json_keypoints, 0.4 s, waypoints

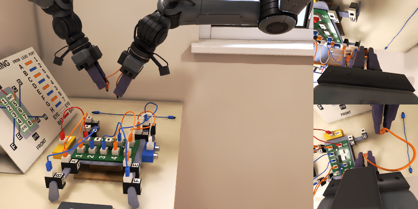R 316 237 188, 7 49 -87, 99 -14 0, 13. L 378 304 187, -7 -49 -87, 99 -14 0, 13. Base. Camera -552 87 504, 92 4 -38, 4 -100 0
{"right": {"points": [308.4, 178.9, 292.2, 300.2, 239.4, 187.5, 332.8, 234.9, 187.6]}, "left": {"points": [386.9, 361.9, 291.2, 394.5, 301.2, 186.6, 361.9, 305.9, 186.8]}, "base": [0.0, 0.0, 0.000]}

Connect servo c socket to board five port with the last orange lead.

{"right": {"points": [309.1, 178.1, 292.2, 307.1, 237.7, 187.5, 327.3, 234.9, 187.6]}, "left": {"points": [387.1, 361.3, 291.1, 388.3, 301.5, 186.6, 368.5, 304.3, 186.7]}, "base": [-81.7, 18.0, 0.064]}
